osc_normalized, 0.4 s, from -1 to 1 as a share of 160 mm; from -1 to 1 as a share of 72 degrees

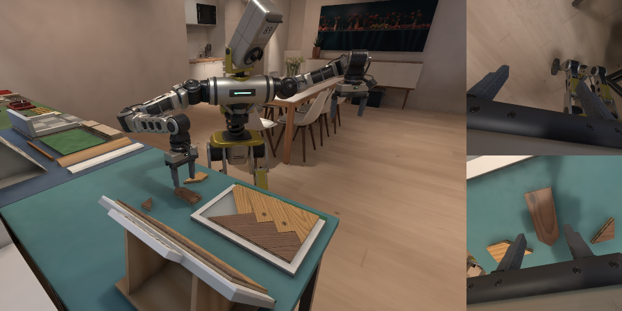R 413 -264 74, 0 0 -100, 68 -74 0, 62. L 297 396 250, 0 0 -100, 0 -100 0, 110. Base. Camera 1177 -189 531, -89 12 -44, 14 99 -1

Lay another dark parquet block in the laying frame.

[0.005, -0.004, -0.110, 0.000, 0.000, 0.000, -0.12, 0.000, 0.000, 0.000, 0.000, 0.000, 0.000, -1.00, 0.000, 0.000, 0.000]
